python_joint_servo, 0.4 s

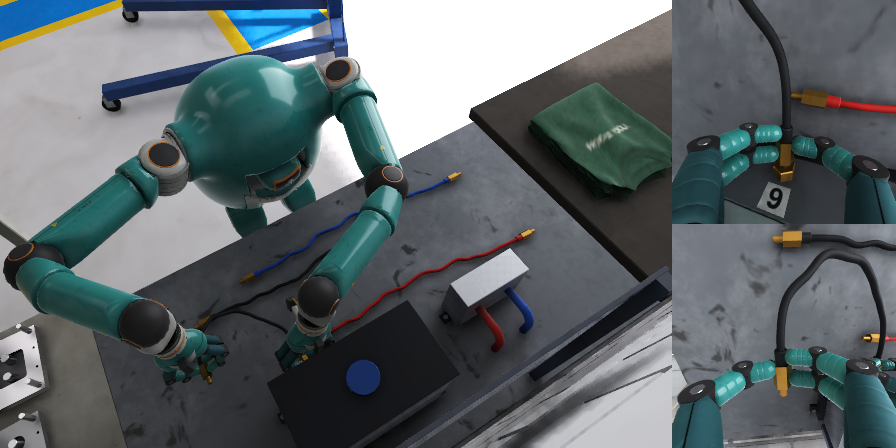R joints 102 91 -56 102 103 -95 -53, 511 -339 113, 10 7 -99, -3 100 7, 9, tips 0 -16 129, 12 9 130, -12 12 130. L joints 117 15 -61 55 84 -83 -27, 578 -166 44, 7 -29 -95, 3 96 -29, 9, tips 0 16 129, 12 -10 130, -12 -12 130. Torso joints 370. Base. Camera 848 -188 998, -47 22 -86, 51 86 -5
right.servo_j([1.786, 1.588, -0.980, 1.781, 1.792, -1.650, -0.923])
right.gripper.move(0.009)
right.move_thumb(0.000, -0.016, 0.129)
right.move_index(0.012, 0.009, 0.130)
right.move_middle(-0.012, 0.012, 0.130)
left.servo_j([2.051, 0.268, -1.068, 0.956, 1.474, -1.449, -0.478])
left.gripper.move(0.009)
left.move_thumb(0.000, 0.016, 0.129)
left.move_index(0.012, -0.010, 0.130)
left.move_middle(-0.012, -0.012, 0.130)
torso.move(0.370)
base.move(0.000, 0.000, 0.000)

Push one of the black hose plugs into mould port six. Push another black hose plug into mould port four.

right.servo_j([1.786, 1.583, -0.982, 1.773, 1.790, -1.651, -0.927])
right.gripper.move(0.000)
right.move_thumb(0.000, -0.001, 0.119)
right.move_index(0.012, -0.006, 0.120)
right.move_middle(-0.012, 0.000, 0.124)
left.servo_j([2.066, 0.236, -1.062, 0.853, 1.476, -1.446, -0.538])
left.gripper.move(0.000)
left.move_thumb(0.000, 0.000, 0.119)
left.move_index(0.012, 0.003, 0.122)
left.move_middle(-0.012, 0.001, 0.122)
